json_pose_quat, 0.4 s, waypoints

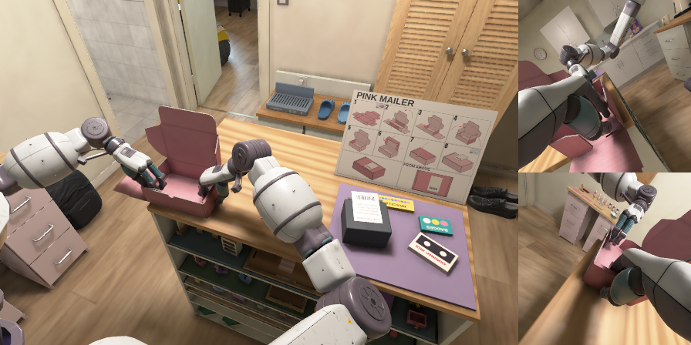R 673 47 914, 0 3 -100, 0 100 3, 4, tips 21 60 150, 30 83 153, 6 85 153. L 637 268 928, -1 -37 -93, 3 93 -37, 10, tips 22 -43 153, 30 -72 154, 6 -74 155. Base. Camera 126 -342 1649, 67 29 -68, 38 -93 -3
{"right": {"position": [0.673, 0.047, 0.914], "rotation": [0.001, 0.001, 1.000, 0.016], "gripper": 0.004, "thumb": [0.021, 0.060, 0.150], "index": [0.030, 0.083, 0.153], "middle": [0.006, 0.085, 0.153]}, "left": {"position": [0.637, 0.268, 0.928], "rotation": [0.000, -0.017, -0.982, 0.187], "gripper": 0.010, "thumb": [0.022, -0.043, 0.153], "index": [0.030, -0.072, 0.154], "middle": [0.006, -0.074, 0.155]}, "base": [0.000, 0.000, 0.000]}

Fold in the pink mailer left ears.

{"right": {"position": [0.672, 0.046, 0.903], "rotation": [-0.001, 0.002, 1.000, 0.009], "gripper": 0.001, "thumb": [0.024, 0.077, 0.142], "index": [0.029, 0.070, 0.150], "middle": [0.006, 0.081, 0.152]}, "left": {"position": [0.639, 0.270, 0.978], "rotation": [-0.013, 0.043, -0.984, 0.174], "gripper": 0.011, "index": [0.031, -0.074, 0.155], "middle": [0.006, -0.073, 0.154]}}
